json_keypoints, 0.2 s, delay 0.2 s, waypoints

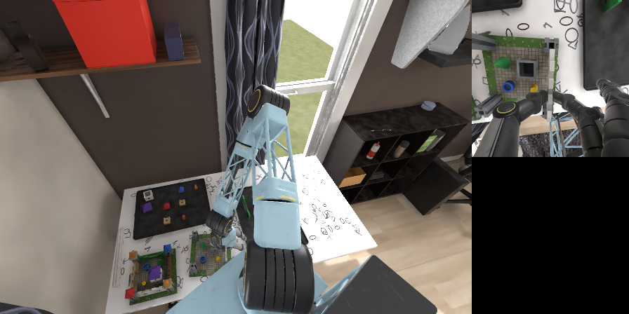R 354 -58 123, 0 -6 -100, -56 -83 5, 2, tips 0 -15 174, 30 94 176, 0 11 176, -30 96 176. Base. Camera 3 154 1164, 55 -43 -72, -62 -79 0
{"arm": {"points": [353.3, -50.4, 242.4, 359.7, -49.0, 122.1, 347.5, -67.1, 123.2], "thumb": [0.0, -14.6, 174.4], "index": [30.3, 94.3, 176.4], "middle": [0.0, 10.5, 176.4], "ring": [-30.3, 95.8, 175.6]}, "base": [0.0, 0.0, 0.000]}

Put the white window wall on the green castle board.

{"arm": {"points": [353.5, -51.0, 236.5, 359.4, -49.9, 116.2, 348.1, -66.4, 117.2], "thumb": [0.0, -0.5, 167.9], "index": [30.3, 94.3, 175.8], "middle": [0.0, -10.4, 165.7], "ring": [-30.3, 95.4, 175.7]}, "base": [1.0, 0.0, 0.000]}
